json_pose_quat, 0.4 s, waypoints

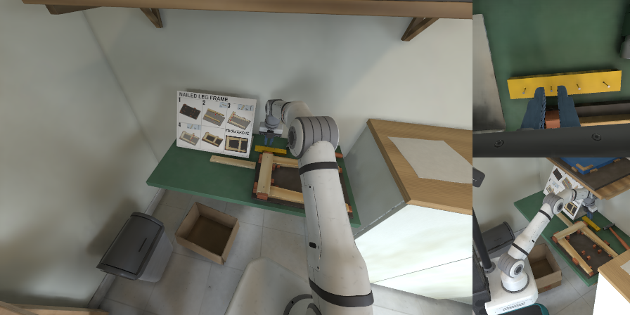R 683 374 883, 10 3 -99, 28 -96 0, 15. Base. Head 29 47. Camera -7 189 1508, 60 33 -73, 49 -87 0
{"arm": {"position": [0.683, 0.374, 0.883], "rotation": [0.007, -0.988, -0.143, -0.052], "gripper": 0.015}, "base": [0.000, 0.000, 0.000], "head": [0.507, 0.821]}

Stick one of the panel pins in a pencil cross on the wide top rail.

{"arm": {"position": [0.684, 0.375, 0.861]}, "head": [0.509, 0.821]}
